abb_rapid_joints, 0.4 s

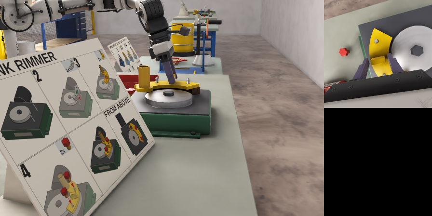R joints -35 101 95 97 -84 -75 116, 819 -125 108, 30 0 -96, -1 -100 0, 53. Torso joints 664. Base. Camera 929 -1251 369, -12 94 -31, 99 13 -1
MoveAbsJ [-34.8,100.6,95.4,97.3,-84.4,-75.4,116.2], vmax, fine, tool0;
g_MoveTo 52.8;
Set_torso [663.8];
Set_base [0.0,0.0,0.0];

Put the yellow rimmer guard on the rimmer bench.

MoveAbsJ [-34.8,100.5,95.4,97.4,-84.4,-75.4,116.2], vmax, fine, tool0;
g_MoveTo 12.8;
Set_base [0.1,0.0,0.0];
